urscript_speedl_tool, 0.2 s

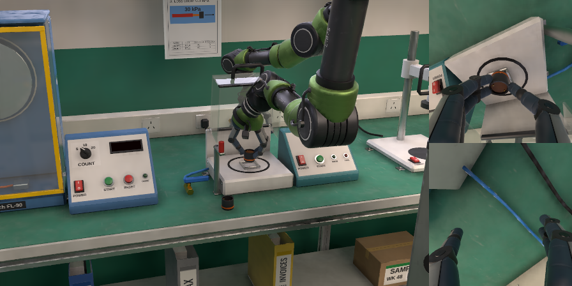R 132 542 1661, 0 100 0, -87 0 50, 126, tips 0 -75 146, 12 74 147, -12 74 147. L 102 525 1370, 7 95 30, -97 0 24, 25, tips 0 21 145, 12 -22 146, -12 -22 146. Camera 636, 0 34 94, 100 0 0

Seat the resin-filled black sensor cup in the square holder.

speedl(in_tool([0.000, 0.000, 0.000, 0.00, 0.00, 0.00]), a=5) # right
rq_move(0) # right
set_thumb([0.000, 0.000, 0.000]) # right
set_index([0.000, 0.000, 0.000]) # right
set_middle([0.000, 0.000, 0.000]) # right
speedl(in_tool([-0.013, 0.014, 0.009, 0.02, 0.00, 0.05]), a=5) # left
rq_move(233) # left
set_thumb([0.000, 0.000, 0.000]) # left
set_index([0.000, 0.000, 0.000]) # left
set_middle([0.000, 0.000, 0.000]) # left
